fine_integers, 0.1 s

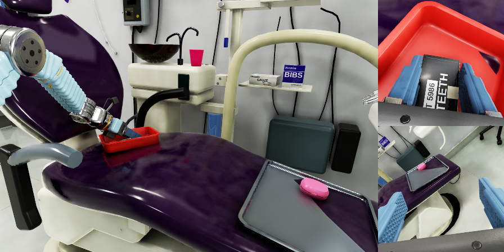R 336 -358 780, 84 48 -24, 37 -84 -39, 94. L 455 734 516, 74 30 -60, 46 -88 13, 48. Camera 390 -187 856, 29 91 -31, 95 -30 2
33597,-35768,78030,-21124,-1125,-14810,9400,45501,73402,51600,-26188,-7339,-13569,4787

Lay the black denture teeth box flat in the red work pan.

33605,-35742,78034,-21116,-1125,-14817,9400,45536,73289,51416,-26196,-7342,-13557,6987
